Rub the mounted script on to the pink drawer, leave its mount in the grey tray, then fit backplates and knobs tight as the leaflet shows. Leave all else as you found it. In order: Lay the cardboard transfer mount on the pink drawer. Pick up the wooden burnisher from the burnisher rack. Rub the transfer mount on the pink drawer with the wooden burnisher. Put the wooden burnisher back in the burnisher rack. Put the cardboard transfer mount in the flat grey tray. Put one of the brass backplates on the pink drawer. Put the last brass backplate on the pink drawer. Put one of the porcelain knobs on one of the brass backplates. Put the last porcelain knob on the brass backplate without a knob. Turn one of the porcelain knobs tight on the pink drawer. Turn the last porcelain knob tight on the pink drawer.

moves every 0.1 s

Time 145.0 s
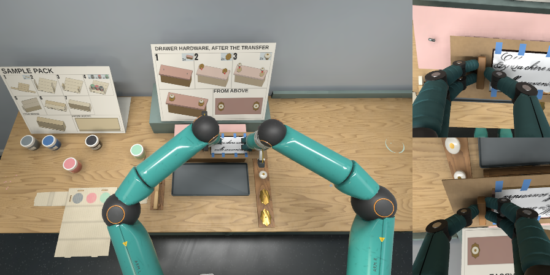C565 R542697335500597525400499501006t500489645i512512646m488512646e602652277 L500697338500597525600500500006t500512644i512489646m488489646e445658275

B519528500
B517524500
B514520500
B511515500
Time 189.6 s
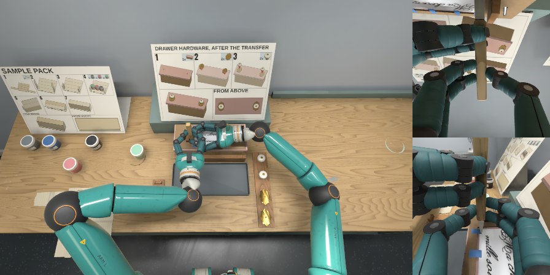C565 R490697342402520500500500600008t500487644i512512645m488511645e600702290 L488684339498520598400499498010t500514645i512486646m488488645e421645272

R531504501e522504493 L534500501
R560504503e542506485 L563501502
R577503502e550504479 L576502503
R574502499e546503477 L572503502
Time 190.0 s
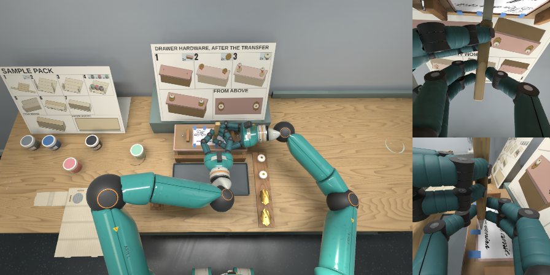C565 R511697342402520501501500600008t500487644i512512644m488512645e614703285 L510684340498520598400498498010t500514645i512487646m488486645e443643281

R547502499e528501485 L543503501
L514503501
R503502500
hold
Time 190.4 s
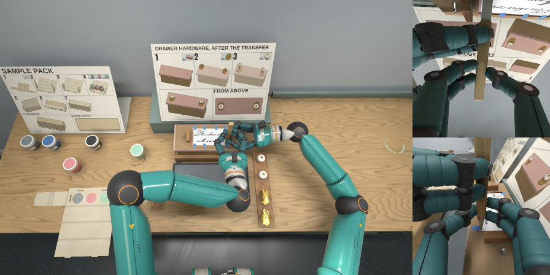C565 R522697341402520501501500600008t500487644i512512644m488512645e621704281 L522684339498520598400498498010t500514645i512487646m488486645e455643284

R501502500 L498503502
R496502501 L494503503
R488502501 L486503503
R470502500 L469503502
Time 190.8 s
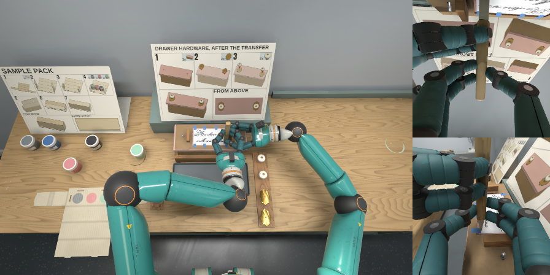C565 R520697342402520501501500600008t500487644i512512644m488511645e620704282 L518684340498520598400498498010t500514645i512487646m488487645e452643283

R451502499 L452503501
R441501500e464497517 L442504501
R445501501e464496515 L445504500
R465501501e476497509 L465503501
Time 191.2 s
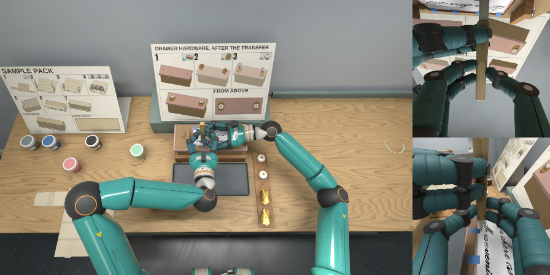C565 R500697342402520500500500600008t500487644i512512644m488511645e606703288 L499684340498520598400499498010t500514645i512487646m488487645e431644277

R490501500e493499503 L490503502
R521501500e516502494 L521503502
R545500499e531503488 L544503502
R558501500e538503483 L555503503
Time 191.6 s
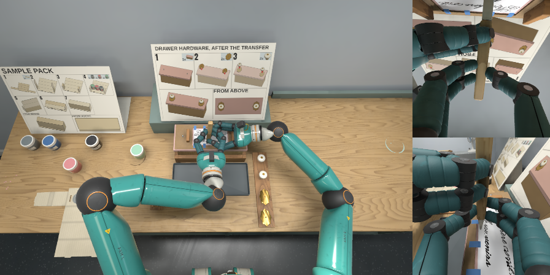C565 R509697342402520501501500600008t500487644i512513644m488512645e611703287 L508684340498520598400498498010t500514645i512487646m488486645e438643280

R556502501e533503483 L554503503
R534503501e518503490 L531503502
R509503501e504501498 L506503502
R478502501e487498508 L475503503
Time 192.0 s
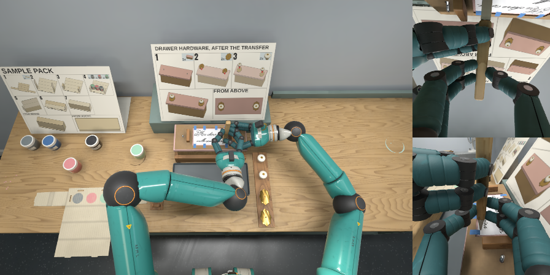C565 R520697342402520501501500600008t500487644i512513644m488511645e619704282 L519684340497520598400498498010t500514645i512487646m488487645e452643283

R455502501e473498514 L454503502
R442502500e465498516 L442503501
R445502499e465498514 L444503501
R464502499e476499509 L464502501
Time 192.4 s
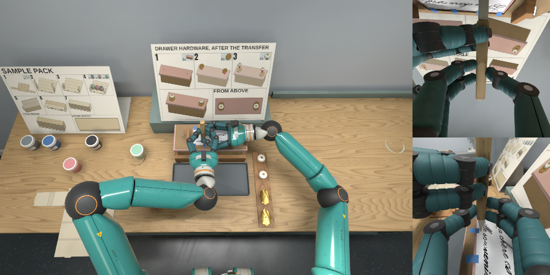C565 R500697343402520501501500600008t500487644i512513645m488511645e606702288 L499684341498520598400499498010t500514645i512487646m488487645e431644277

R490502500e494500502 L490502502
R521503500e514502495 L520503502
R544503500e530504488 L543503501
R557503501e536504484 L553503502
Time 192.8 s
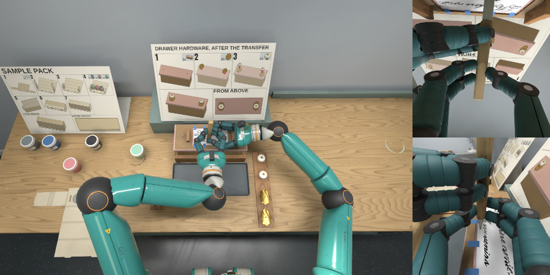C565 R508697343402520501501500600008t500487644i512513645m488511645e610703287 L508684341498520598400498498010t500514645i512487646m488486646e438643280

R555502501e533504483 L551502502
R535502501e520501490 L532502503
R509502501e505500497 L506502503
R479502501e488499506 L475502503
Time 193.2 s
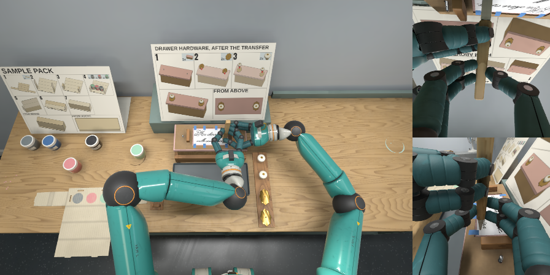C565 R519697343402520501501500600008t500487644i512513645m488511645e619704282 L518684341498520598400498498010t500514645i512487646m488487645e452643283

R460502500e477498512 L457502503
R466502499 L465503502
hold
L497502502
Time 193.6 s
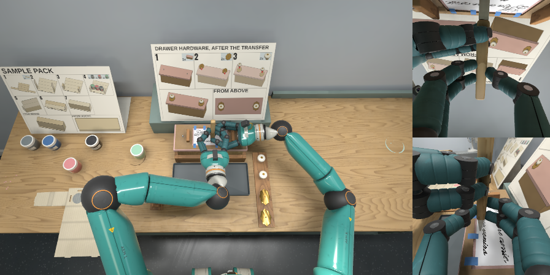C565 R509697343402520501501500600008t500487644i512513645m488511645e612703286 L508684341498520598400499498010t500514645i512487646m488487645e440644281

hold
R495502499 L493502502
R476501499 L474502501
R459501499 L457502501
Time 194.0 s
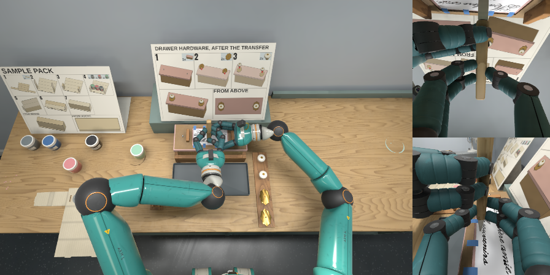C565 R505697343402520501501501600008t500487644i512513645m488511645e610703287 L504684341498520598400498498010t500514645i512487646m488487645e436644279

R466501500 L464502502
R489501501 L488502502
R523502502i500477488 L523501502
R547502502e531502488 L548502502
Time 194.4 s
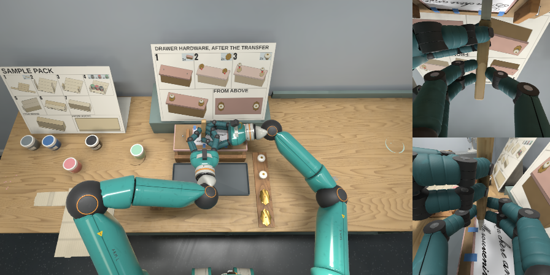C565 R500697343402520501501501600008t500487644i512513645m488511645e606703288 L499684342498520598400498498010t500514645i512487646m488487645e432644278

R559502501e538501484 L557502503
R556502500e534501484 L554503502
R535502500 L533503502
R508502501 L505502502
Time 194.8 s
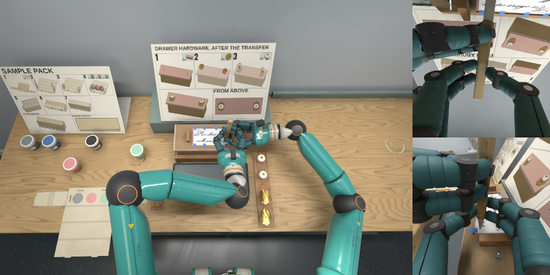C565 R521697343402520501501500600008t500487644i512513644m488511645e619703282 L521684342497520598400498498010t500514645i512488646m488486646e453644284

R471502502 L467502502
R444502501 L443502500
R453502500 L454502500
R485502501 L486502501
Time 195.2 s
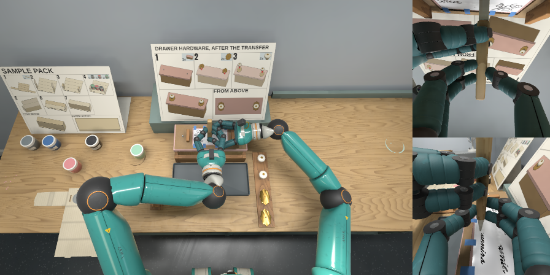C565 R505697344402520500500500600008t500487644i512513644m488511645e609703287 L504684342498520598400499498010t500514645i512487646m488487645e438644280

R530503503e517500492 L530502502
R557503503e533500485 L556503503
R547503503e526501487 L544503502
R513503502e506501497 L510503501
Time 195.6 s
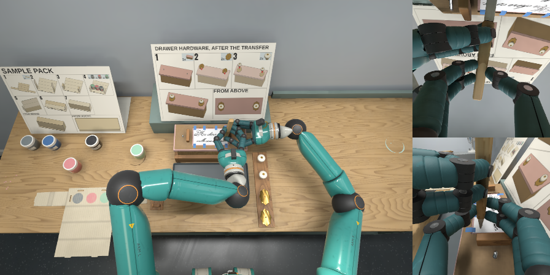C565 R522697344402519501501500600008t500487644i512512644m488511645e618703283 L521684342497520598400498498010t500514645i512488646m488486646e453644284

R470503502e483499509 L466502502
R442503501e466499516 L441503502
R452503500e471499513 L454502501
R487501501e492499503 L487500501
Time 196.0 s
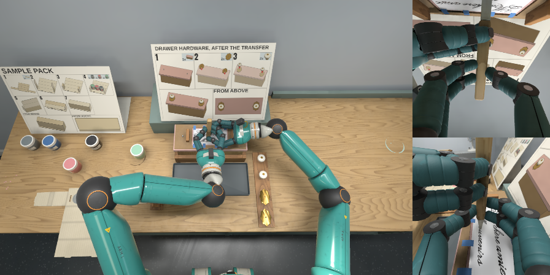C565 R505698345402521500500500600008t500487644i512512644m488511645e608703287 L504685343498520598400498498010t500514645i512487646m488487645e438644280

R531501501e518501492 L531500501
R556502501e533503485 L556500502
R543502500 L543500501
R511502501 L510500501
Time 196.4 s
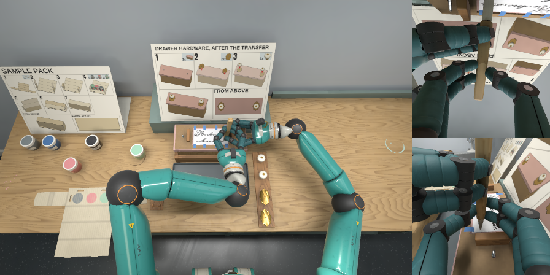C565 R521697345402520501501500600008t500487644i512512644m488511645e618703283 L521684343498520598400498498010t500514645i512487646m488486645e453644284

R470502501 L466500502
R446502501 L441501502
R457503499 L454501501
R483503499
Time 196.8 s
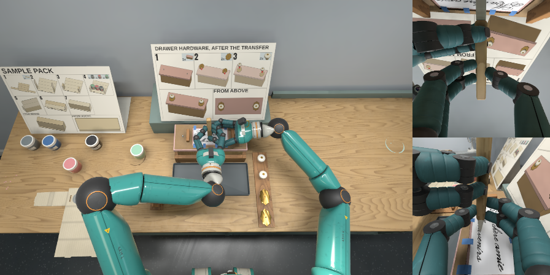C565 R506697345402520501501500600008t500487644i512513645m488511645e609703287 L504684343498520598400499498010t500513645i512486646m488487645e437644280

L498501501
hold
R503503501 L501501502
R528503502e518500492 L526501502
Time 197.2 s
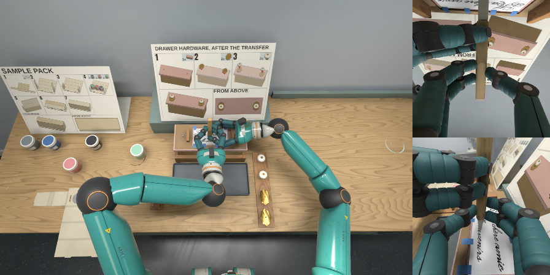C565 R506697345402520501501500600008t500487644i512513645m488511645e609703287 L505684343498520598400498498010t500513645i512486646m488487645e437644280

R548503502e529500487 L546500502
R525503502e513501494 L522500502
R488503502e491501504 L487500502
R492503502e496500502 L491500502
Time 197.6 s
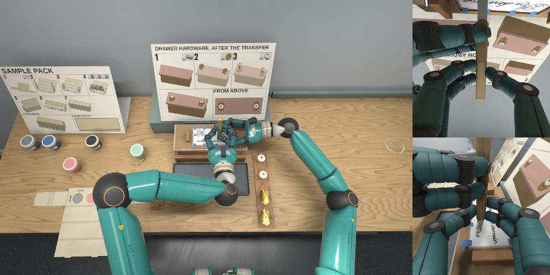C565 R514697346402520501501500600008t500487644i512513644m488511645e613703285 L512684344498520598400498498010t500513645i512486646m488487645e445644282

R515502502e509500496 L515500502
R507502502e502500499 L507500502
R484502501e489500505 L483500501
R492502501e496500502 L491501501
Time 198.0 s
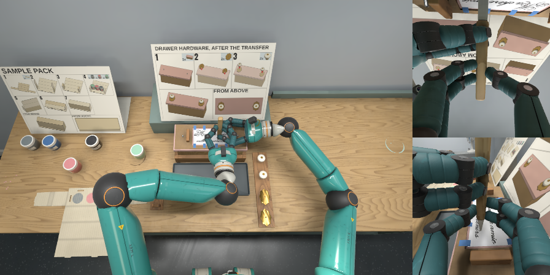C565 R514697346402520500501500600008t500487644i512513644m488511645e613703286 L512684344498520598400498498010t500513645i512487646m488487645e445644282

R515502501e509501496 L516501502
R507503501e502501499 L508500502
R483503501e488501505 L484500502
R492503501e496501502 L492500503
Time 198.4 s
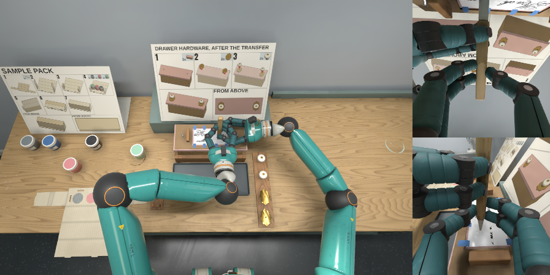C565 R514697347402520501501500600008t500487644i512513644m488511645e613703286 L512684345497520598400498498010t500514645i512487646m488487645e446644282

R516504502m500484493e510501495 L516500503
R507503502 L507500502
R485502503 L485499503
R496502506 L498499507
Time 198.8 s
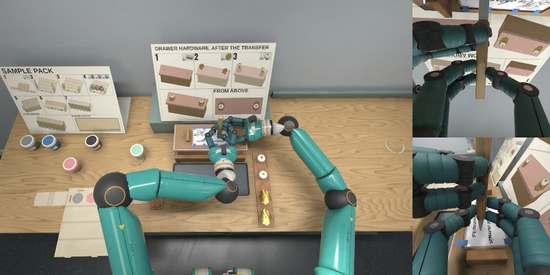C565 R515697347402520501501500600008t500487644i512512644m488511645e612703286 L514684345498520598400498498010t500514645i512487646m488487645e446644283

R522502509 L525499510t500474485m500520491
R511503507 L512500507
R478503501 L477500502
R469503499 L469501500
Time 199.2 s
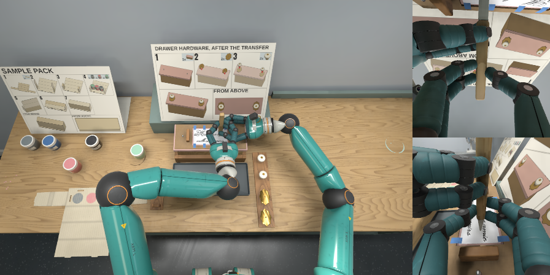C565 R514697350402520501501500600008t500487644i512513644m488511645e610703287 L512684348498520598400498498010t500513644i512487646m488487645e446645283

R487503500 L488501501
R519502501e511498496 L522502502
R537502501e521498492 L540502502
R529502501e516499493 L530502502
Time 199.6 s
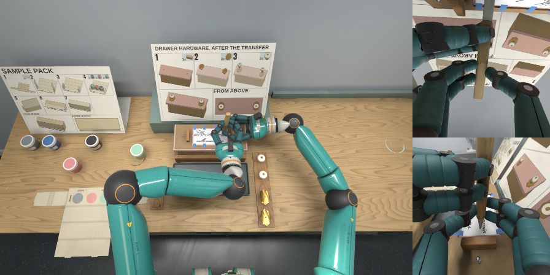C565 R522697350402520501501500600008t500487644i512513644m488511645e613702286 L521684348498520598400498498010t500513644i512487646m488486646e452645284

R507502501 L507502502
R478502501 L478502501
R460502501 L462501500
R466502500 L470501501
